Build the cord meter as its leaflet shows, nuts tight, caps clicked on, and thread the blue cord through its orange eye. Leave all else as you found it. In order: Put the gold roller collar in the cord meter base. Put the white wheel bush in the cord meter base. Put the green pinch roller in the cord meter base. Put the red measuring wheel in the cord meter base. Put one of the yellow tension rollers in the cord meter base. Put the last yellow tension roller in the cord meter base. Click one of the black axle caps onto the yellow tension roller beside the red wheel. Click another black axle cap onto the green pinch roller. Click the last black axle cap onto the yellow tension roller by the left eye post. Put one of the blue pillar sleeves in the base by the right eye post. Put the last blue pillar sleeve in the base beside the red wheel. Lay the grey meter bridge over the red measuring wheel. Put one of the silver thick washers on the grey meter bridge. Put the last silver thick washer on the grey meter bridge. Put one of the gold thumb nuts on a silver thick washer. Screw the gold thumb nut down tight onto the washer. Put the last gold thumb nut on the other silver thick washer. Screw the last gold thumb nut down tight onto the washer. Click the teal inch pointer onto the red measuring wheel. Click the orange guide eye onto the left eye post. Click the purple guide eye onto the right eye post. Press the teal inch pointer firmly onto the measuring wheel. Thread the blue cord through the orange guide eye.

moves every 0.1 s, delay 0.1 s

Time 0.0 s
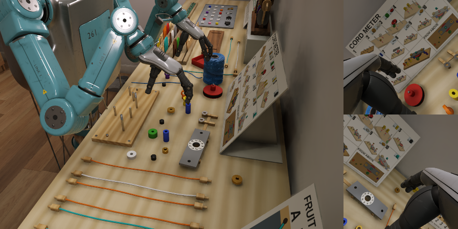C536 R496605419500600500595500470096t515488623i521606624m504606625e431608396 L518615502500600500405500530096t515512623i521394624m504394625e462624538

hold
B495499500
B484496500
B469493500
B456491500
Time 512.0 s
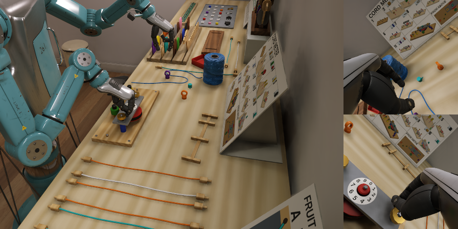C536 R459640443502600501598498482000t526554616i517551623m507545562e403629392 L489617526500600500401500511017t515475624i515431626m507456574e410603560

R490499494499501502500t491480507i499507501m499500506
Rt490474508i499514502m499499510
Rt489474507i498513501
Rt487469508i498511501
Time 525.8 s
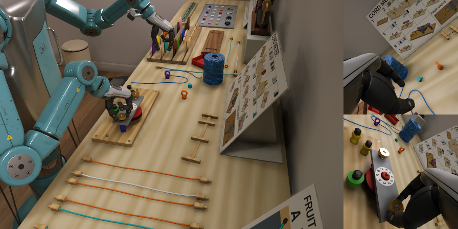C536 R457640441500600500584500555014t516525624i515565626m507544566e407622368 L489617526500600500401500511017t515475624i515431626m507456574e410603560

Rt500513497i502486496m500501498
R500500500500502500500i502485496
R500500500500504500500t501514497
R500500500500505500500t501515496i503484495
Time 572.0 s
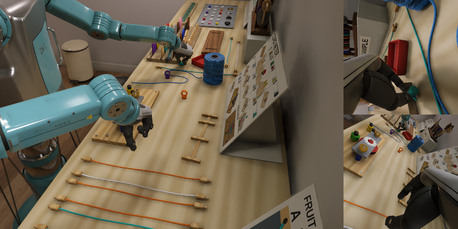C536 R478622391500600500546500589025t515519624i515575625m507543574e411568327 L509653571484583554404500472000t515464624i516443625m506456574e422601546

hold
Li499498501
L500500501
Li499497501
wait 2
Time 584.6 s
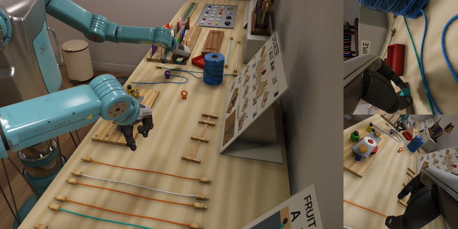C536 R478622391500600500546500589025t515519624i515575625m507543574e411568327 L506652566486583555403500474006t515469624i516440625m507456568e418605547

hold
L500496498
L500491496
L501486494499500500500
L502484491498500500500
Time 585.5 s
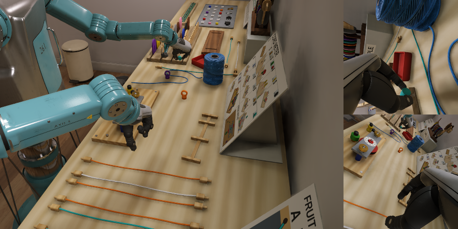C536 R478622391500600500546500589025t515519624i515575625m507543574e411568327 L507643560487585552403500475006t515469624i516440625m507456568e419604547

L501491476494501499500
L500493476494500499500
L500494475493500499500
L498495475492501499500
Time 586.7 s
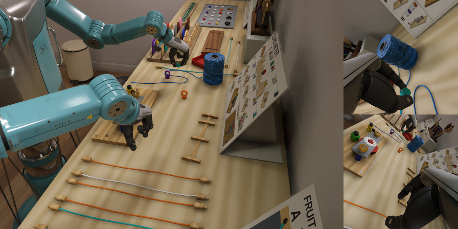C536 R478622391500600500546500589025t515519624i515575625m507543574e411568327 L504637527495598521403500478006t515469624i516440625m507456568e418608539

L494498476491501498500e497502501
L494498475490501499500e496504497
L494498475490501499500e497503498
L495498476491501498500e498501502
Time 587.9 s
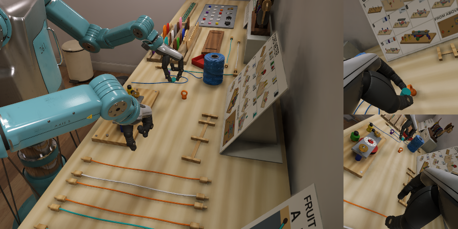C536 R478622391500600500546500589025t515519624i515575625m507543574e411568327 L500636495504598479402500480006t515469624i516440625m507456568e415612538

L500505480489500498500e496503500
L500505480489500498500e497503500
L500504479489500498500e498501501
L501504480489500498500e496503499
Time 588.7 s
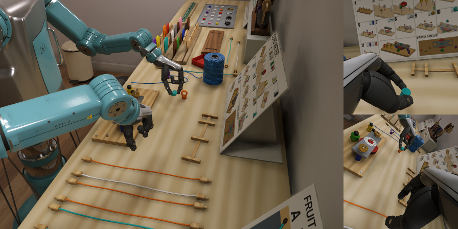C536 R478622391500600500546500589025t515519624i515575625m507543574e411568327 L500639477510585448402499481006t515469624i516440625m507456568e411615535

L500506479489500498500
L500506480489500497500
L500511482489500497500
L501516484489500498500
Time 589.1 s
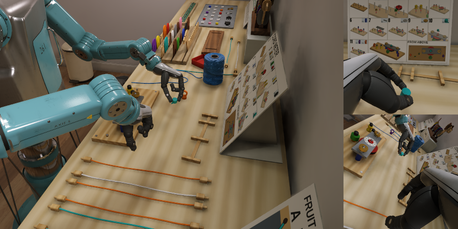C536 R478622391500600500546500589025t515519624i515575625m507543574e411568327 L501641467512575435402500481006t515469624i516440625m507456568e409618531

L501518487490500499500
L502516490492499498500
L501513493494499498500
L500509495496500499500
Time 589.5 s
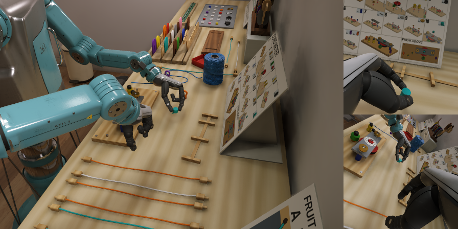C536 R478622391500600500546500589025t515519624i515575625m507543574e411568327 L502648461515565425402500481006t515469624i516440625m507456568e406620527

hold
hold
hold
hold
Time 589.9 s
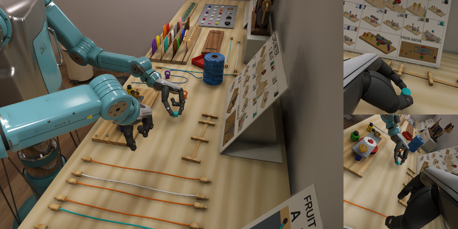C536 R478622391500600500546500589025t515519624i515575625m507543574e411568327 L502650460515562423402500481006t515469624i516440625m507456568e406621526

L500501500
L500504500
L500506500
L500506500
L500506500
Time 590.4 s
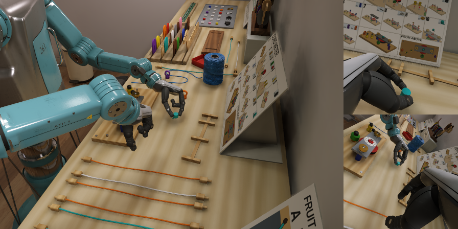C536 R478622391500600500546500589025t515519624i515575625m507543574e411568327 L502652460515562423402500481006t515469624i516440625m507456568e406621526

L500505500
L500505500
L500506500
L500505500
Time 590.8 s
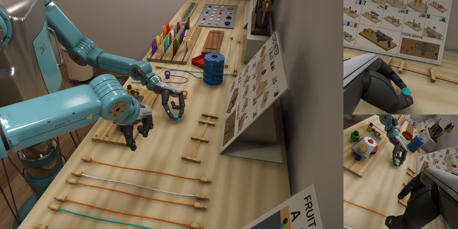C536 R478622391500600500546500589025t515519624i515575625m507543574e411568327 L502654460515562423402500481006t515469624i516440625m507456568e406621526

L500503500
hold
L500501500
hold
L500501500
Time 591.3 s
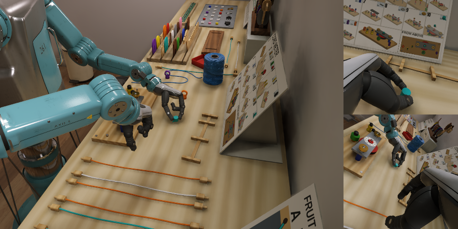C536 R478622391500600500546500589025t515519624i515575625m507543574e411568327 L502655460515562423402500481006t515469624i516440625m507456568e406621526

L500501500
L500502500
hold
L500501500
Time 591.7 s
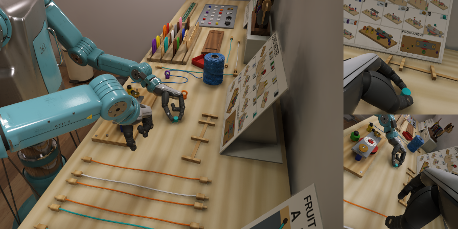C536 R478622391500600500546500589025t515519624i515575625m507543574e411568327 L502656460515562423402500481006t515469624i516440625m507456568e406621525

hold
L500501500
hold
L500501500
L500501500
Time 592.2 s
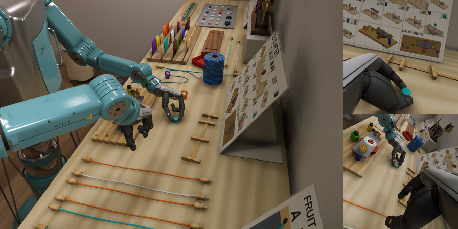C536 R478622391500600500546500589025t515519624i515575625m507543574e411568327 L502656460515562423402500481006t515469624i516440625m507456568e406621525

L500501500
L500501500
L500501500
L500502500
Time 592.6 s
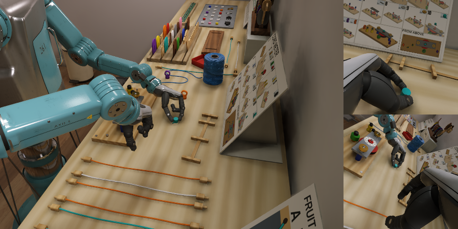C536 R478622391500600500546500589025t515519624i515575625m507543574e411568327 L502657460515562423402500481006t515469624i516440625m507456568e406621525

hold
hold
L501501500
L501502500
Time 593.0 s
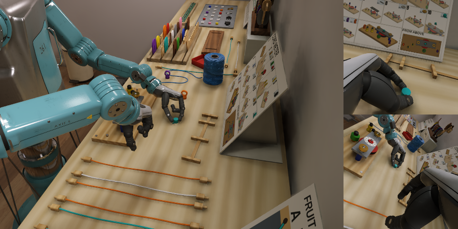C536 R478622391500600500546500589025t515519624i515575625m507543574e411568327 L502657460515562423402500481006t515469624i516440625m507456568e406621525

L500502500
L500500500
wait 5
Li500502500
Lt500499500i500501500
Lt500501500i500499500
Lt500502500
Lt500502500i500498500
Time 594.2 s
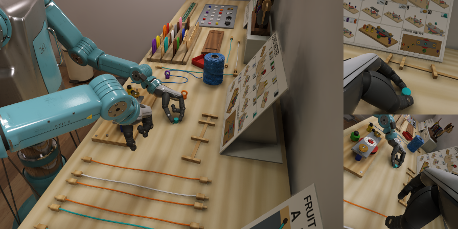C536 R478622391500600500546500589025t515519624i515575625m507543574e411568327 L502657460515562423402500481007t516470625i516439625m507456568e406620525

L499500500t500503500i500497500
Lt500504500i500496500
Lt500503500i500496500m500500502
Li500496500m500501503
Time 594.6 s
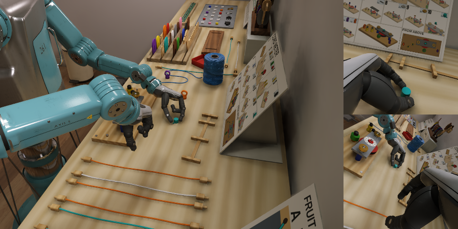C536 R478622391500600500546500589025t515519624i515575625m507543574e411568327 L502657460515562423402500481012t516473625i516436625m507456568e406621525

Li499497500m500501503
Lt500501500i499497500m500500502
Lt499504500i499495500m500500502
Lm500500502
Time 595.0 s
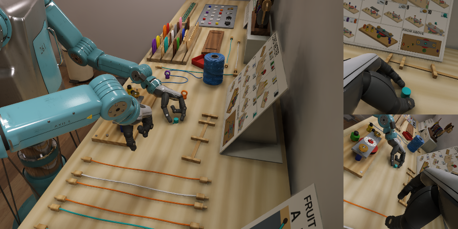C536 R478622391500600500546500589025t515519624i515575625m507543574e411568327 L502657460515562423402500481016t516475624i515432625m507457572e406621525

Lt500503500
Lt500502500
Lm500499501
hold
L500499500
hold
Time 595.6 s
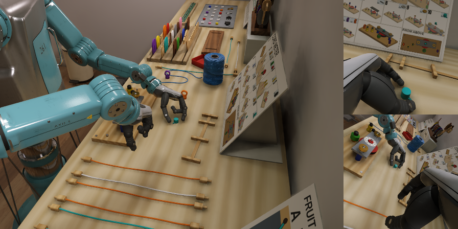C536 R478622391500600500546500589025t515519624i515575625m507543574e411568327 L502657460515562423402500481022t515479624i515428625m507456574e406620525

hold
hold
L500497500502502500500
L501494500504504501500
L501490500507506501500
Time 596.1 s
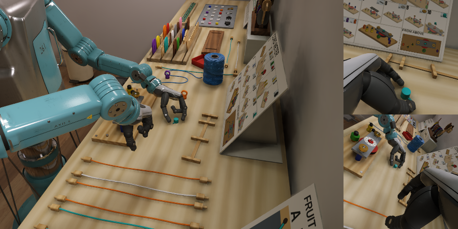C536 R478622391500600500546500589025t515519624i515575625m507543574e411568327 L502657460514563424402500482022t515479624i515428625m507456574e407620526

L501488499509507501500
L501486499510509500500
L501487499511510500500
L501492499511511499500
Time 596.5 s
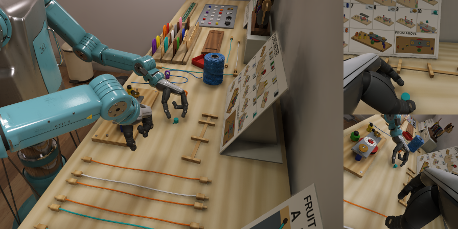C536 R478622391500600500546500589025t515519624i515575625m507543574e411568327 L502652460506572431400501492022t515479624i515428625m507456574e412617528

L501496498511512497500t500499500
L501499498510512496500i500501500
L500499498510512496500
L500499498510511496500
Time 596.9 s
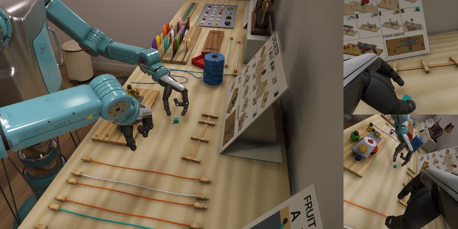C536 R478622391500600500546500589025t515519624i515575625m507543574e411568327 L502650459498582443401504509021t515478624i515428625m507456574e418612530

L501499498510511496500t500499500
L501499498510512496500
L500499498510512496500
L500499497510512496500i500501500
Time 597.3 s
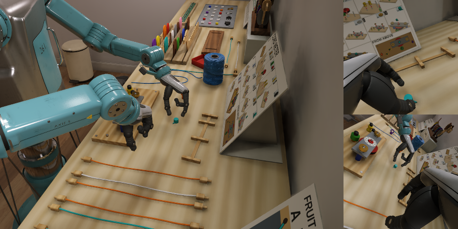C536 R478622391500600500546500589025t515519624i515575625m507543574e411568327 L502650459495590457404507527020t515477624i515428625m507456574e423607530

L500499497510512496500i501500500
L500499497509512496500t500495499i500504499m500500499
L500500498510511496500t500499500i500501500m499500500
L499500498510511496500
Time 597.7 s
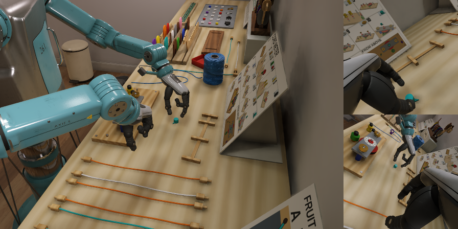C536 R478622391500600500546500589025t515519624i515575625m507543574e411568327 L502650459494596471411508545018t515476624i516430625m507456574e427603529

L499499498510512496500t500502500
L499499498510512496500
L500499498510511496500
L500500498509510497500
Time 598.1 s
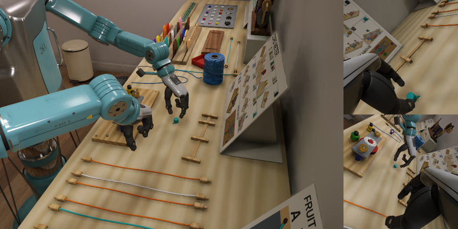C536 R478622391500600500546500589025t515519624i515575625m507543574e411568327 L502650459496599487420505560018t515476624i515430625m506456574e430599527

L499500498507509497500
L499500498505506498500
L500500499503504499500
L500500500502502499500
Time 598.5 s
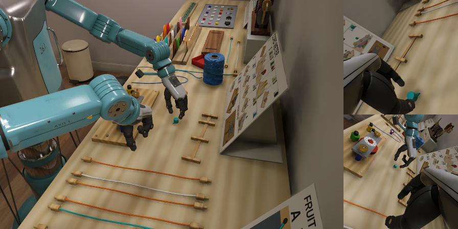C536 R478622391500600500546500589025t515519624i515575625m507543574e411568327 L502650458499600498429501570019t515477624i515430625m506456574e432597524

L500500500
hold
hold
Lt500498500i500502500
L500502500t500497500i500503500
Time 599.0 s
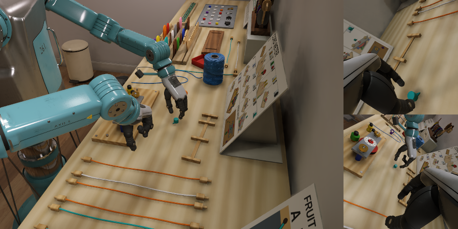C536 R478622391500600500546500589025t515519624i515575625m507543574e411568327 L502650458500600500430500571019t515477624i515430625m506456574e432596524

L500505500t500494499i500506499m501500497
L500506500t500499500i500501500m501500500
L500506500t500496499i500504499m500500499
L500506500t500502501i500498501m500500502
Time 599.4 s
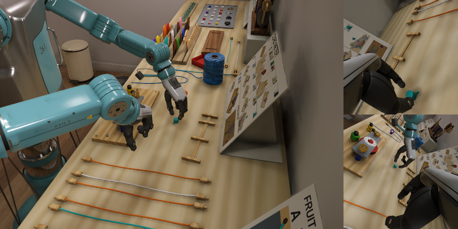C536 R478622391500600500546500589025t515519624i515575625m507543574e411568327 L502652458500600500430500571013t515473624i516433625m507456573e432597524

L500506500
L500505499
L500504499
L500503500
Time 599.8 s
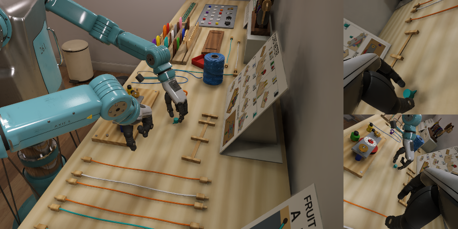C536 R478622391500600500546500589025t515519624i515575625m507543574e411568327 L502654458500600500430500571015t515474625i516432626m507456574e432597523

L500503500
L500502500
L500502500
L500502501
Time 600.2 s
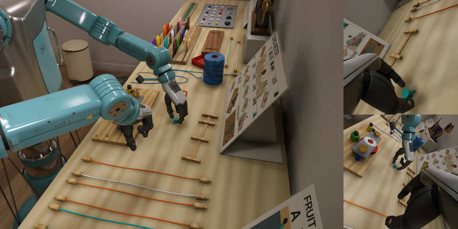C536 R478622391500600500546500589025t515519624i515575625m507543574e411568327 L502655458500600500430500571016t515475625i516432626m507456574e432598522

hold
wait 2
Lt500494500i500506500
hold
Lt500494500i500507500
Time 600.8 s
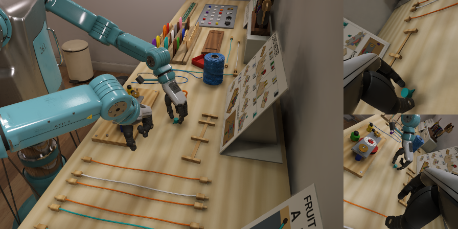C536 R478622391500600500546500589025t515519624i515575625m507543574e411568327 L502656458500600500430500571015t515474625i516432626m507456574e431598522

Lt500495500i500507500
Lt500495500i501507500
Lt500497499i501505498
L500501500t500493498i501508497m500500498
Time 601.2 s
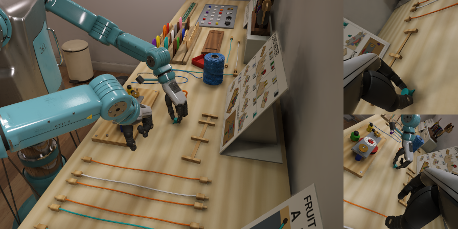C536 R478622391500600500546500589025t515519624i515575625m507543574e411568327 L502656458500600500430500571006t515468625i515439627m507456574e431598522

Lt501491497i501509497m500500497
Lt501489497i501509497m500500497
Lt501490497m500500497
Li502510497m500500497
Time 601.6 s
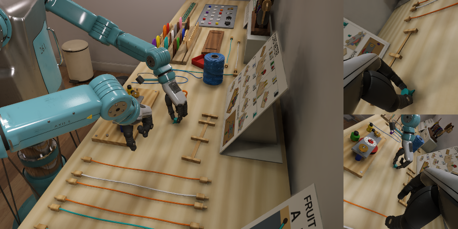C536 R478622391500600500546500589025t515519624i515575625m507543574e411568327 L502656458500600500430500571005t515468625i516440626m507456572e431598522

hold
Lm500500497
hold
Lm500500497
hold
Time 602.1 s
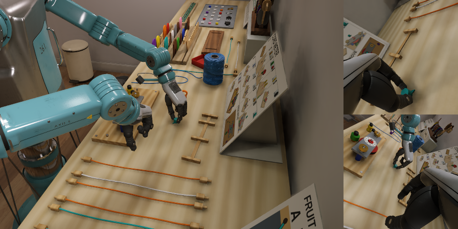C536 R478622391500600500546500589025t515519624i515575625m507543574e411568327 L502656458500600500430500571004t515468624i516440626m507456567e431598522

Lm500500497
L500500500
L500498500
L500496500m500499498
L500494500
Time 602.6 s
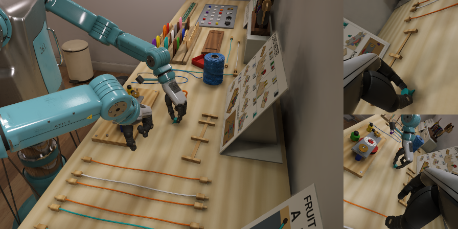C536 R478622391500600500546500589025t515519624i515575625m507543574e411568327 L502655458500600500430500571005t515468624i516440626m507456564e431598522

L500493500
L500492500
L500492500
hold
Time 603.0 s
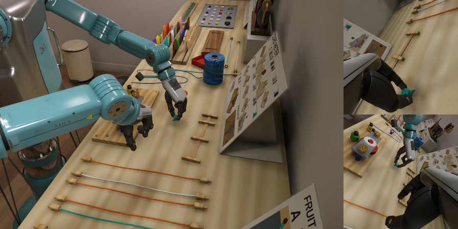C536 R478622391500600500546500589025t515519624i515575625m507543574e411568327 L502652458500600500430500571005t515468624i516440626m507455563e432597523

hold
hold
L499496500500499500500
L498492500500498500500
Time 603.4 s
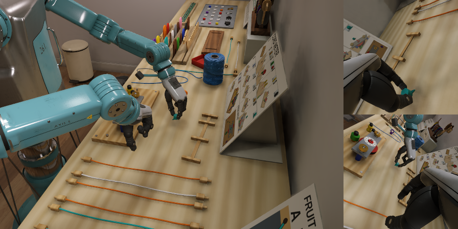C536 R478622391500600500546500589025t515519624i515575625m507543574e411568327 L502651458500600500430500571005t515468624i516440626m507455563e432597524

L497487500500497500500e502495508
L495484500500496500500
L494481501500496500500
L492480501500495501500
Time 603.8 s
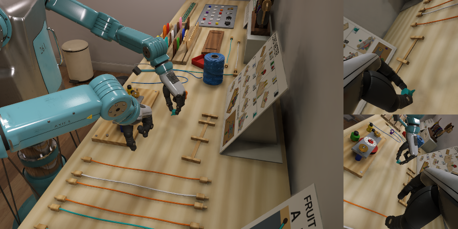C536 R478622391500600500546500589025t515519624i515575625m507543574e411568327 L500645458501600500426500568005t515468624i516440626m507455563e433596526

L490481501500493501500
L487484500500492500500
L483488501500492500500
L480492501500491500500
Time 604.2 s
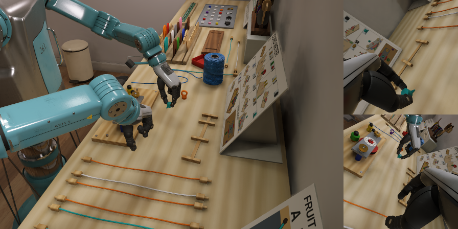C536 R478622391500600500546500589025t515519624i515575625m507543574e411568327 L495638458500600500420500560005t515467624i516440626m507455563e432596530

L478494501500491500500
L478494501500490500500
L477494501500490501500
L477494502500491501500
